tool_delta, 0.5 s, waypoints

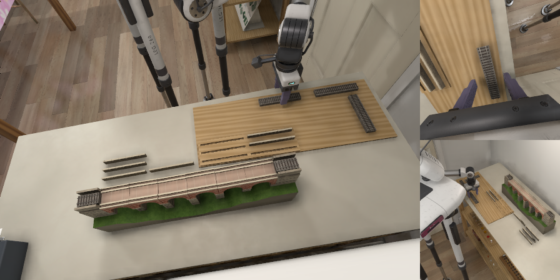R 161 622 501, 1 100 0, -12 0 99, 60. Base. Camera 670, -10 87 48, 99 12 0

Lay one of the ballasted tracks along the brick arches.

R500500517500500501495 B500500500
